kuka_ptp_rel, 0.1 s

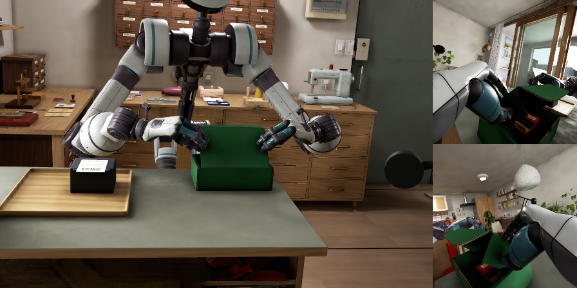R joints 48 36 -13 104 95 -45 -5, 744 -140 989, 10 85 -52, 82 23 52, 27, tips 20 34 153, 29 81 155, 5 81 155. L joints 58 32 -24 95 104 -49 -14, 769 62 987, -7 -85 -52, -76 38 -53, 26, tips 21 -35 153, 30 -82 154, 6 -81 154. Torso joints 435. Base. Camera 2173 -510 1361, -93 27 -24, 27 96 6

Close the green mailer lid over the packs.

R: PTP_REL {A1 -0.96, A2 -0.28, A3 0.40, A4 0.60, A5 -0.32, A6 0.77, A7 -2.07}
R: GRIP(24.8)
L: PTP_REL {A1 -0.88, A2 0.02, A3 0.47, A4 0.77, A5 -0.48, A6 0.60, A7 -2.03}
L: GRIP(24.4)
